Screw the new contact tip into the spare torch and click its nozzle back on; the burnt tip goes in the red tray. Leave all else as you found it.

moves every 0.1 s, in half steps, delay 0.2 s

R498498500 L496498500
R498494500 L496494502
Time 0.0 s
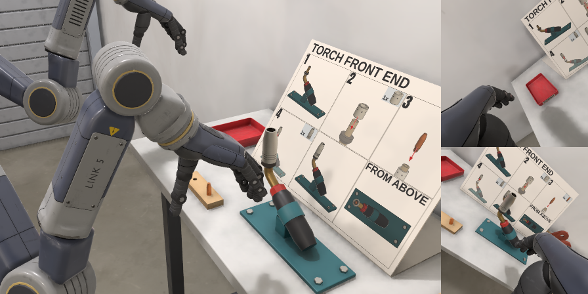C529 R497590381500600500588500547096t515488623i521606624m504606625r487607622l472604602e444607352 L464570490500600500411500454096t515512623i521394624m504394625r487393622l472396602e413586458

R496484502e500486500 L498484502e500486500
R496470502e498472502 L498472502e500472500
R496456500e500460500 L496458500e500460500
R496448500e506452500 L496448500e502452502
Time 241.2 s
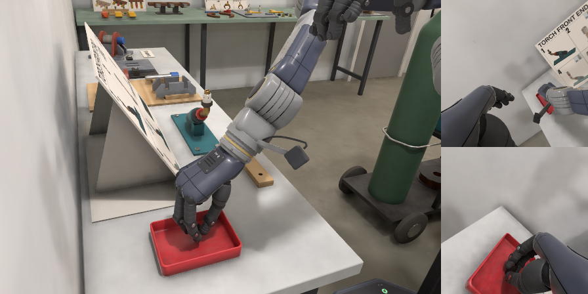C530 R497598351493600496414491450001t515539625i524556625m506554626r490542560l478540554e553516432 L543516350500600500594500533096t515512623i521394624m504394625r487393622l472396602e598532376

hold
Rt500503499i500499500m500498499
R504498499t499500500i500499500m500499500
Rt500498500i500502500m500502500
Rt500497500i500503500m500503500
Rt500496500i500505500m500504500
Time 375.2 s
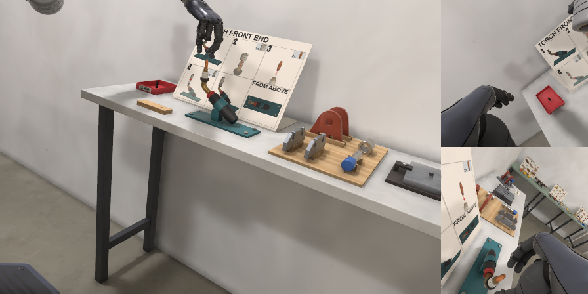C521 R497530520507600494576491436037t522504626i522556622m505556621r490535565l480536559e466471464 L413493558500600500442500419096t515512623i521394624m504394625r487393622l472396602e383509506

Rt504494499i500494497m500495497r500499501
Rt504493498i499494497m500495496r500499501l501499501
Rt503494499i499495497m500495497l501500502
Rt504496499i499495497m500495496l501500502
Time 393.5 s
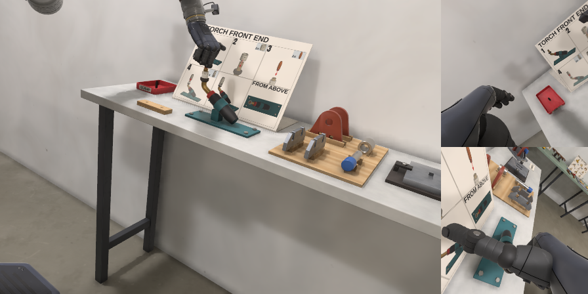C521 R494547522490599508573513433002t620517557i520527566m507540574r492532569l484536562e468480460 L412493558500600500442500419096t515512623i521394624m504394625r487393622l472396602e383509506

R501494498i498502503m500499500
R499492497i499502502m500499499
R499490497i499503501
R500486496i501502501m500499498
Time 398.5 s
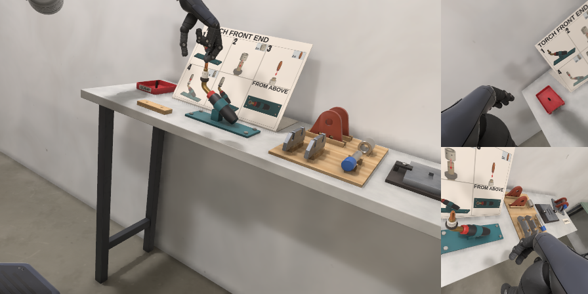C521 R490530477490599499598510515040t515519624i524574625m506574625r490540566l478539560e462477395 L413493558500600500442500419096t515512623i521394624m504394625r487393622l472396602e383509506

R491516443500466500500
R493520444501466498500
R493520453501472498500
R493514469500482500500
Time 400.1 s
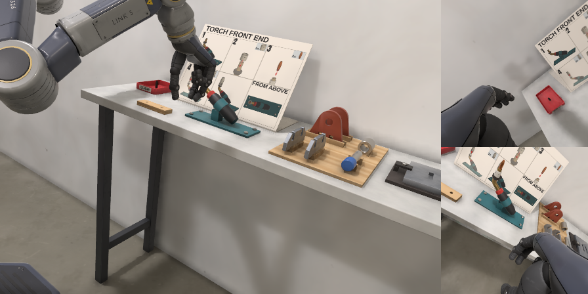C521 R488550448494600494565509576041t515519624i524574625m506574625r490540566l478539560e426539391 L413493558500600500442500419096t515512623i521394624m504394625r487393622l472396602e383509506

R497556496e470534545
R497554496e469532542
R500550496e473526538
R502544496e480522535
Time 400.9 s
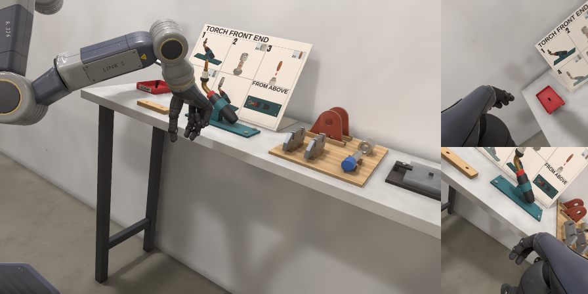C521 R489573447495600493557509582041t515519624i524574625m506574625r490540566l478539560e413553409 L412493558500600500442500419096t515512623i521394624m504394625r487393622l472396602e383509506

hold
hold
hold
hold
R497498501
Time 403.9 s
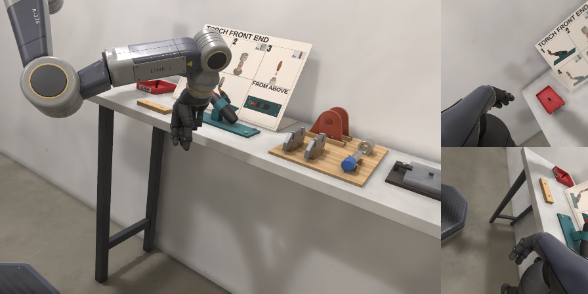C521 R490577446508598481461521590041t515519624i524574625m506574625r490540566l478539560e433544405 L413493558500600500442500419096t515512623i521394624m504394625r487393622l472396602e383509506

hold
hold
R497502489495500502500
R495508479489498503500
R492510471487498504500
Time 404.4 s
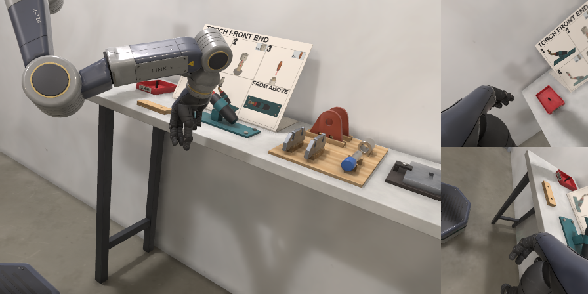C521 R490577446509598481458521589041t515519624i524574625m506574625r490540566l478539560e434544405 L412493558500600500442500419096t515512623i521394624m504394625r487393622l472396602e383509506

R490512468484498505500e506488488
R489514460480496508500
R487516455477496509500
R488520449476496508500
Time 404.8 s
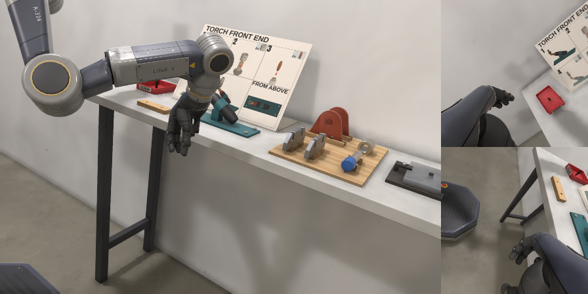C521 R489580440506596472456528586041t515519624i524574625m506574625r490540566l478539560e434542403 L413493558500600500442500419096t515512623i521394624m504394625r487393622l472396602e383509506

R490522445473496509500
R489522443472496510500
R488522442474494511500
R488522442473494509500
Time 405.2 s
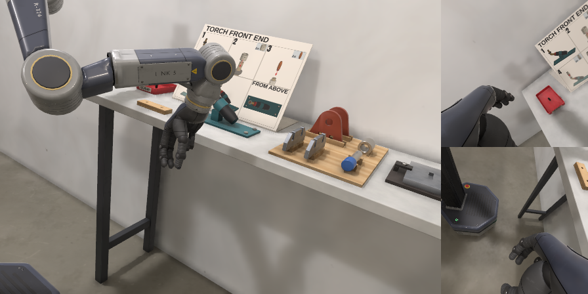C521 R487584429501589455452540578041t515519624i524574625m506574625r490540566l478539560e435540400 L412493558500600500442500419096t515512623i521394624m504394625r487393622l472396602e383509506

R488522442473496509500
R485524442472496510500
R485526442472496510500
R485524442473494509500
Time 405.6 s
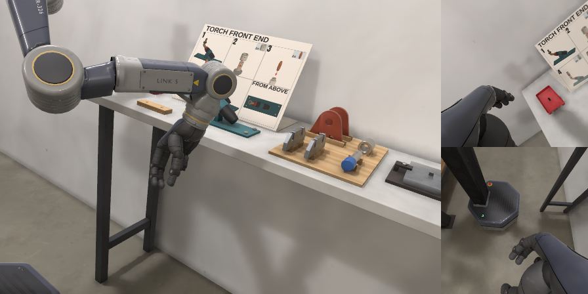C521 R484589415496578437445551566041t515519624i524574625m506574625r490540566l478539560e436539399 L412493558500600500442500419096t515512623i521394624m504394625r487393622l472396602e383509506

R487522443475494509500
R487522448476496508500
R491520452478496507500
R493520458480496508500
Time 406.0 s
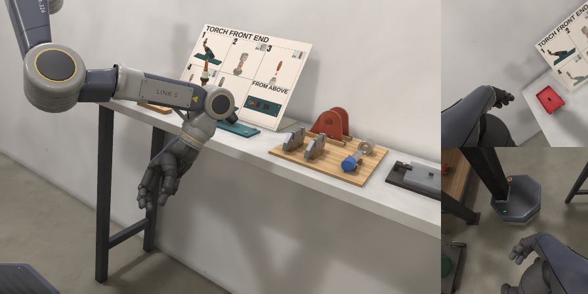C521 R482594402494563422439559553041t515519624i524574625m506574625r490540566l478539560e436538398 L412493558500600500442500419096t515512623i521394624m504394625r487393622l472396602e383509506

R492516464483498507500
R492514471487498504500
R493510474489498503500
R495504484493498501500
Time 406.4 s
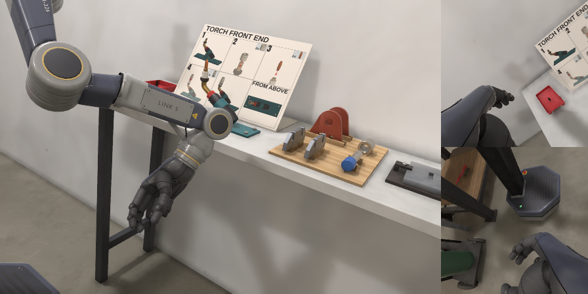C521 R480598392492550413434563542041t515519624i524574625m506574625r490540566l478539560e438537398 L413493558500600500442500419096t515512623i521394624m504394625r487393622l472396602e383509506

hold
R497498501500500500500
hold
hold
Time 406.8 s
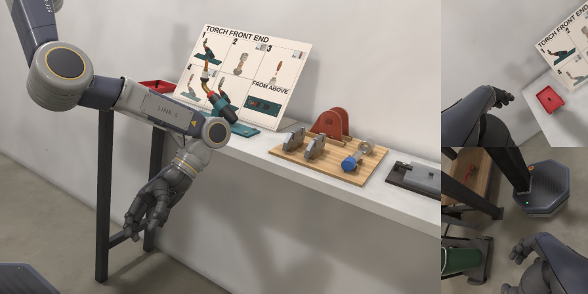C521 R480600388493544411433564537041t515519624i524574625m506574625r490540566l478539560e438537399 L413493558500600500442500419096t515512623i521394624m504394625r487393622l472396602e383509506

R502490492499498502500
R508484484500496504500
R515476476499496506500
R518468469498494508500e524474492
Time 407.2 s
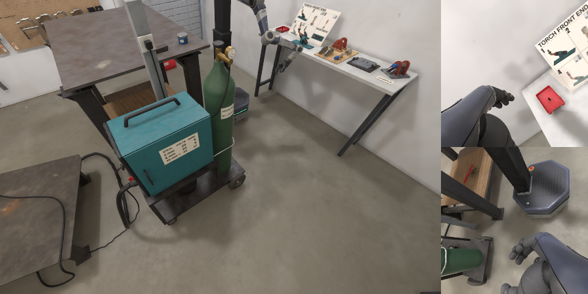C552 R630725642461544419450564559041t515519624i524574625m506574625r490540566l478539560e595662666 L628618825500600500417500445096t515512623i521394624m504394625r487393622l472396602e581634786

R507458457503492510500
R506452450503490512500
R506446446502490514500
R506442446502490514500
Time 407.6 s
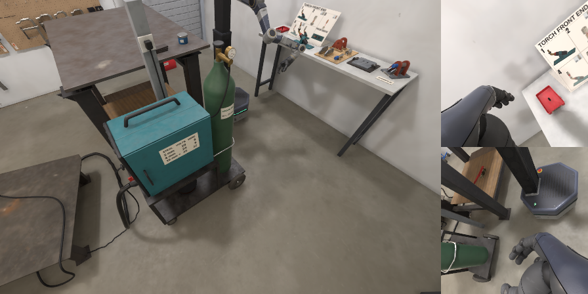C552 R632718633462543418443559557041t515519624i524574625m506574625r490540566l478539560e598657663 L628618825500600500417500445096t515512623i521394624m504394625r487393622l472396602e581634786

R506440446502490514500
R506440450500490514500
R504440452500490514500
R501438454502490514500
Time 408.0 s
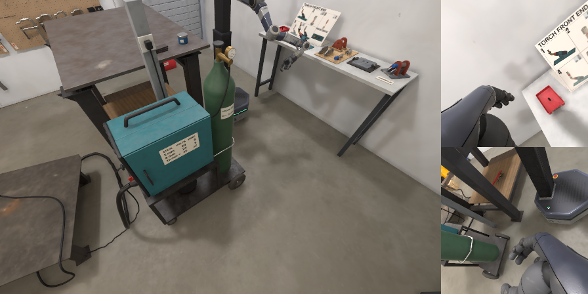C552 R634706621464541416433551553041t515519624i524574625m506574625r490540566l478539560e602650659 L628618825500600500417500445096t515512623i521394624m504394625r487393622l472396602e581634787

R499436454502490514500
R497438453502490514500
R495438459502490514500
R492436465500490514500e503454478
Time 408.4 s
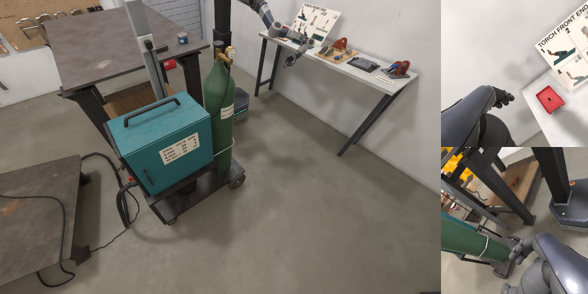C552 R635692611466538414424542549041t515519624i524574625m506574625r490540566l478539560e605642656 L628618825500600500417500445096t515512623i521394624m504394625r487393622l472396602e581634787

R490434465500490514500e503440476
R488434464502490514500e503438478
R486436466502490514500e500442482
R484436466502490514500e500444484
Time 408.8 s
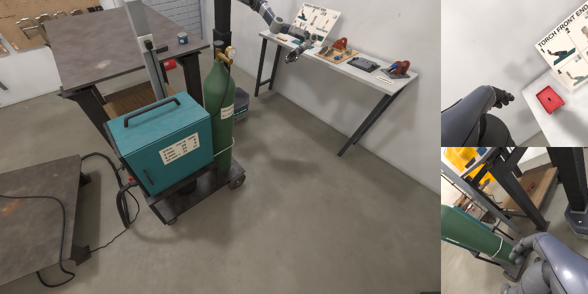C552 R635678602469536412416533543041t515519624i524574625m506574625r490540566l478539560e605632651 L628618825500600500417500445096t515512623i521394624m504394625r487393622l472396602e581634787

R486430468502490514500e495438487
R487428472502490514500e497438490
R486428478502490514500e497440492
R486428482502490514500e494440495 Le500500498
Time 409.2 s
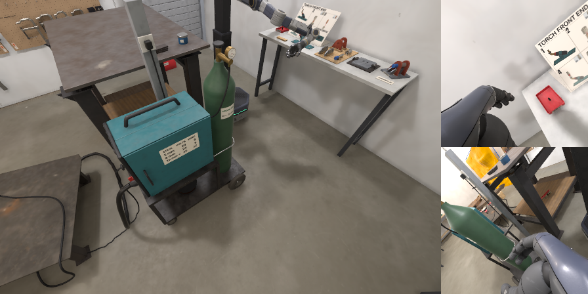C552 R633664594472534410409522536041t515519624i524574625m506574625r490540566l478539560e603619647 L628618825500600500417500445096t515512623i521394624m504394625r487393622l472396602e581634787

R480426484502492514500e490436497
R476426483502492514500e482438498
R474424485501490512500e480434500
R471424487500490514500e479428506
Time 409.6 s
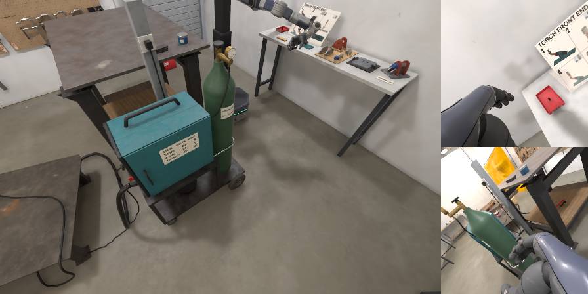C552 R630648589475533409405511530041t515519624i524574625m506574625r490540566l478539560e601605645 L628618825500600500417500445096t515512623i521394624m504394625r487393622l472396602e581634786

R475434491503492512500
R484462496501496506500
R494486501
hold
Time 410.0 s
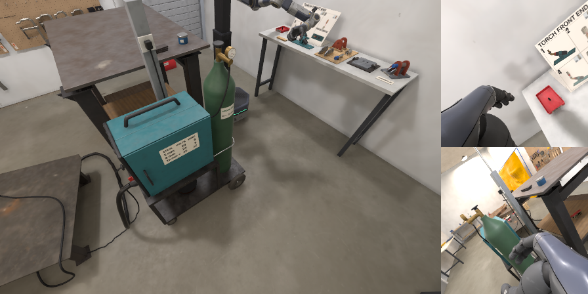C552 R625633586479532408403501523041t515519624i524574625m506574625r490540566l478539560e596590646 L628618825500600500417500445096t515512623i521394624m504394625r487393622l472396602e581634786

R498500500500500500500
hold
R496500502
R498508502
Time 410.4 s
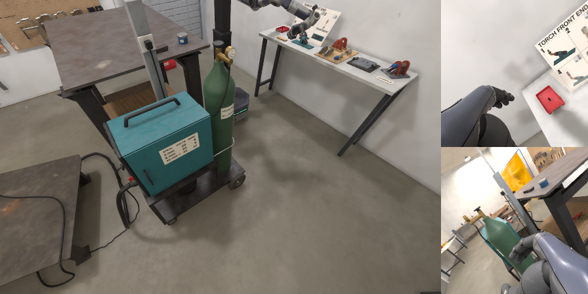C552 R625631586479532407402500522041t515519624i524574625m506574625r490540566l478539560e595589646 L628618825500600500417500445096t515512623i521394624m504394625r487393622l472396602e581634786

R502520504498502500500e517508506
R505534507496502498500e527512507
R509546509e528526503
R511560513496502498500e526538503
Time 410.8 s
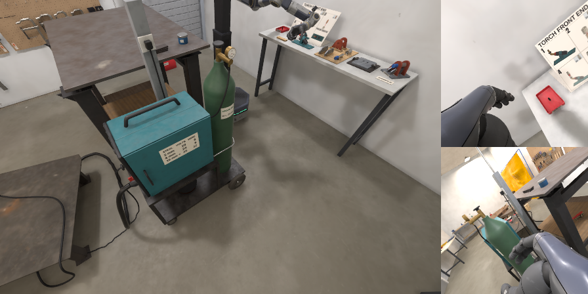C552 R625633586479531407403500523041t515519624i524574625m506574625r490540566l478539560e596590646 L628618825500600500417500445096t515512623i521394624m504394625r487393622l472396602e581634786

R510568517494502497500
R508574519494502495500
R506576521496502496500
R501574522496502498500
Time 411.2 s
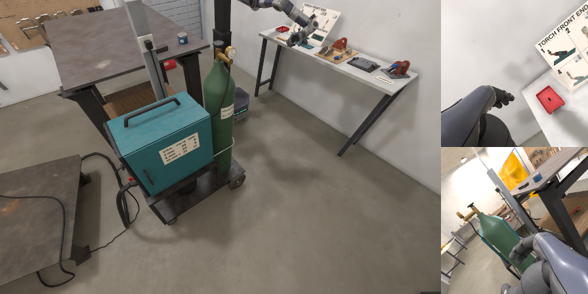C552 R627644589478529407403502524041t515519624i524574625m506574625r490540566l478539560e602597647 L628618825500600500417500445096t515512623i521394624m504394625r487393622l472396602e581634786

R499572526494502497500
R495572528494502495500
R493572529496502496500
R491570529496504498500
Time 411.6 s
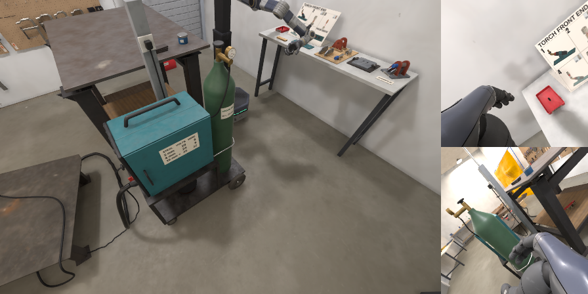C552 R629661593477526406403505525041t515519624i524574625m506574625r490540566l478539560e606610648 L628618825500600500417500445096t515512623i521394624m504394625r487393622l472396602e581634786

R488566531494504497500
R486566535494502495500
R484566536496502496500
R482566538496502498500
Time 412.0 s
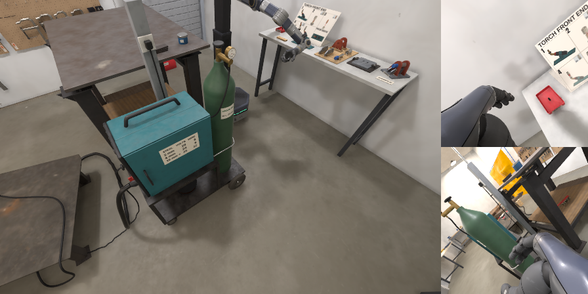C552 R628677599475523406404508527041t515519624i524574625m506574625r490540566l478539560e608622650 L628618825500600500417500445096t515512623i521394624m504394625r487393622l472396602e581634786

R480566538496502498500
R478566538494502495500
R477566540494502495500
R479564542496502496500
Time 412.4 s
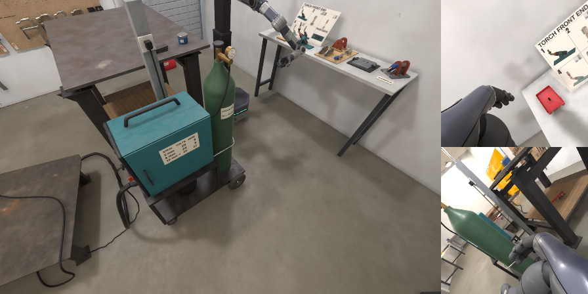C552 R624694608474520405405512529041t515519624i524574625m506574625r490540566l478539560e609633654 L628618825500600500417500445096t515512623i521394624m504394625r487393622l472396602e581634786

R481560544496502498500
R481556544496504498500
R479554544494504495500
R475556543494502495500e506540533
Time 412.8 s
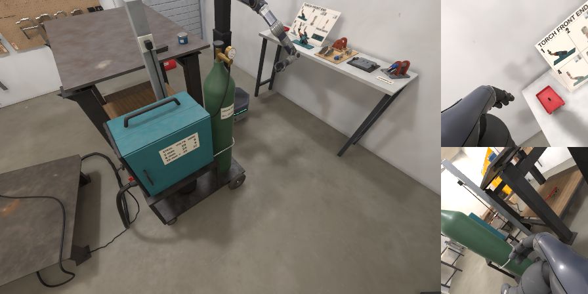C552 R620708617473517405406516530041t515519624i524574625m506574625r490540566l478539560e609643659 L628618825500600500417500445096t515512623i521394624m504394625r487393622l472396602e581634786

R473560545496502498500e506540539
R470556547496502498500
R468554547496502496500
R469552543496502496500
